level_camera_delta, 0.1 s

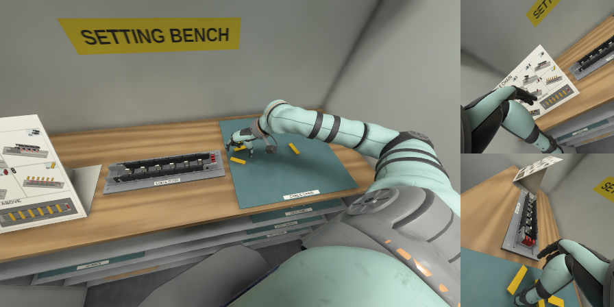R 51 472 383, 0 100 0, -95 0 31, 48, tips 13 -2 105, 13 80 105, 5 37 62. L -436 276 7, 0 100 -1, 49 -1 -87, 81, tips 13 10 103, 18 -89 104, 3 -90 105. Base. Head -29 47. Camera 540, 3 78 62, 100 -4 0

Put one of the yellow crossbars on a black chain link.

R500510500500500500499t500501500i500499501m500500500 L500500500500500500500 B500500500
